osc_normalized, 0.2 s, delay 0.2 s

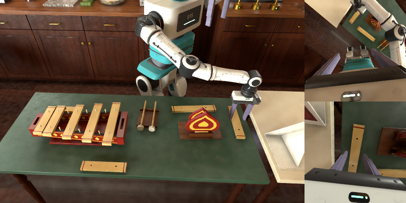R 582 -71 45, 0 0 -100, -76 -64 0, 62. L 305 -5 481, 0 0 -100, 0 -100 0, 128. Base. Camera 789 -952 871, -51 53 -68, 72 70 0

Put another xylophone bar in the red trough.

[0.004, 0.002, -0.029, 0.000, 0.000, 0.000, 0.03, 0.000, 0.000, 0.000, 0.000, 0.000, 0.000, -1.00, 0.000, 0.000, 0.000]
